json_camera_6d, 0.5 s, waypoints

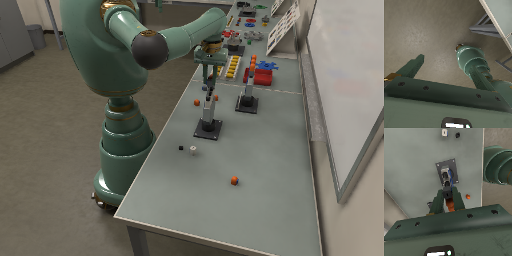R 65 -174 995, 0 79 62, -97 -16 20, 21. L -191 -696 1557, 0 79 61, 26 59 -76, 110. Base. Camera 711, 0 -79 -61
{"right": {"position": [0.065, -0.174, 0.995], "rotation": [-0.256, 0.598, -0.760, -0.967, -0.162, 0.199], "gripper": 0.021}, "left": {"position": [-0.191, -0.696, 1.557], "rotation": [0.966, -0.157, 0.207, 0.260, 0.593, -0.763], "gripper": 0.110}, "base": [0.000, 0.000, 0.000]}

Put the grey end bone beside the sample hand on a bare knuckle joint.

{"right": {"position": [0.065, -0.162, 1.004], "rotation": [-0.257, 0.598, -0.759, -0.967, -0.162, 0.199], "gripper": 0.000}, "left": {"position": [-0.192, -0.696, 1.558], "rotation": [0.966, -0.157, 0.207, 0.260, 0.592, -0.763], "gripper": 0.110}, "base": [0.000, 0.000, 0.000]}
